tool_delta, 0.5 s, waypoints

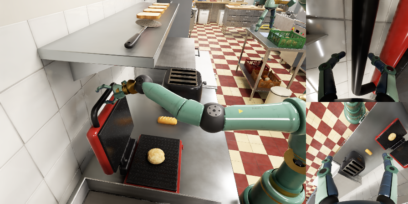R 398 137 676, 0 100 0, -82 0 -58, 83, tips 0 -50 96, 0 49 97. L -187 366 564, -92 37 12, 37 93 -6, 39, tips 0 25 97, 0 -25 97. Camera 1609, 1 57 82, 100 -1 0

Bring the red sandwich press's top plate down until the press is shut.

R500500500500500500500 L500500506500500500462t500483498i500519498
